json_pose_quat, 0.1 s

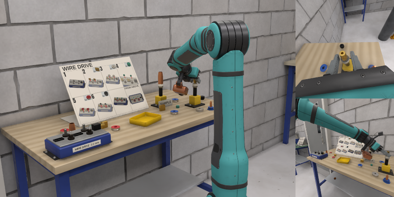R 711 -295 138, 38 -71 -59, -88 -48 1, 34. Camera -772 703 517, 87 -42 -26, -44 -90 -3
{"arm": {"position": [0.711, -0.295, 0.138], "rotation": [0.234, 0.769, -0.452, 0.388], "gripper": 0.034}}

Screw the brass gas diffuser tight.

{"arm": {"position": [0.714, -0.296, 0.138], "rotation": [0.146, 0.826, -0.485, 0.247]}}
